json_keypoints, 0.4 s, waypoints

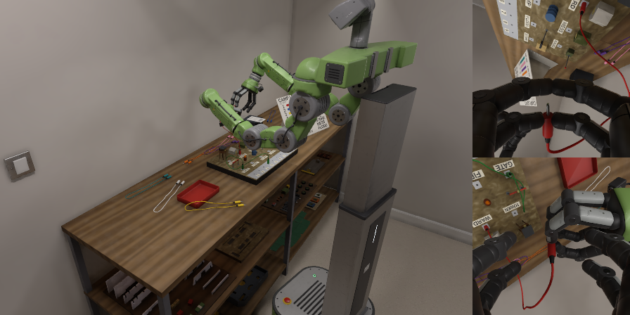R 623 20 355, 11 52 -85, 9 84 53, 70, tips 19 -43 147, 18 43 147, -18 42 147, -18 -43 147. L 635 53 291, 13 -76 -64, 89 37 -26, 0, tips 18 6 132, 18 -5 132, -18 -14 129, -18 8 129. Base. Camera -562 1167 921, 65 -61 -47, -69 -73 0
{"right": {"points": [609.7, -41.9, 457.2, 618.9, -17.6, 331.8, 627.2, 58.2, 379.2], "thumb": [18.6, -43.1, 146.7], "index": [18.4, 42.8, 146.7], "middle": [-18.4, 42.5, 146.9], "ring": [-18.4, -42.7, 146.6]}, "left": {"points": [619.8, 143.3, 367.8, 644.1, 56.3, 288.1, 626.3, 48.8, 293.3], "thumb": [18.4, 5.8, 131.8], "index": [18.4, -4.7, 132.1], "middle": [-18.4, -14.1, 129.0], "ring": [-18.4, 8.1, 129.4]}, "base": [0.0, 0.0, 0.000]}

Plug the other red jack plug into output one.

{"right": {"points": [619.3, -38.5, 452.1, 635.4, -4.6, 333.8, 640.6, 49.2, 366.9], "thumb": [18.6, -28.1, 146.8], "index": [18.4, 28.2, 146.8], "middle": [-18.4, 28.3, 147.0], "ring": [-18.4, -28.2, 146.6]}, "left": {"points": [619.4, 143.0, 368.0, 643.8, 56.1, 288.3, 626.0, 48.6, 293.5], "thumb": [18.4, -4.6, 125.1], "index": [18.4, 10.8, 121.5], "middle": [-18.4, -4.5, 124.2], "ring": [-18.4, -1.6, 123.8]}}
